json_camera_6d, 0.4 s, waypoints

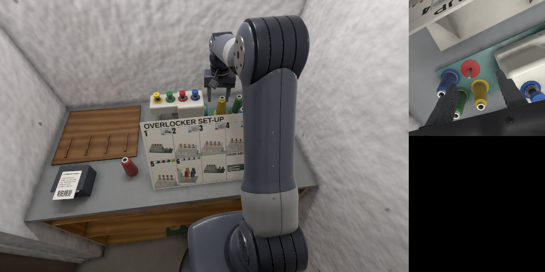R 55 -150 798, 0 58 81, -100 -2 1, 58. Base. Head -7 54. Camera 818, 0 -59 -81
{"arm": {"position": [0.055, -0.150, 0.798], "rotation": [-0.021, 0.811, -0.584, -1.000, -0.017, 0.012], "gripper": 0.058}, "base": [0.000, 0.000, 0.000], "head": [-0.127, 0.942]}

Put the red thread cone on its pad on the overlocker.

{"arm": {"position": [-0.076, -0.114, 0.733], "rotation": [-0.013, 0.811, -0.585, -1.000, -0.009, 0.008], "gripper": 0.058}, "base": [0.000, 0.000, 0.000], "head": [-0.126, 0.941]}
